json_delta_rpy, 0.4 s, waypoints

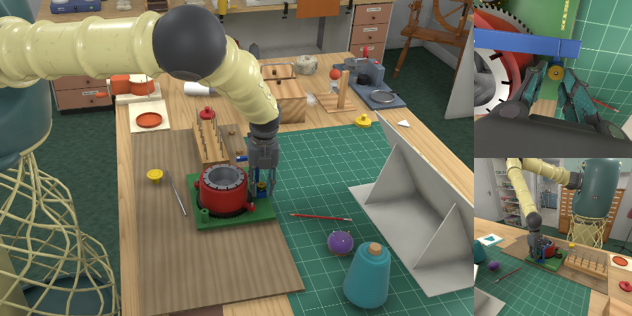R 682 -340 74, 0 0 -100, 95 -32 0, 32. Base. Camera 218 -1276 919, 31 75 -58, 92 -38 0

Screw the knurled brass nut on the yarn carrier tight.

{"arm": {"position": {"x": 6.8, "y": -1.1, "z": 0.2}, "rotation": {"roll": 0.1, "pitch": 0.0, "yaw": 27.3}}}
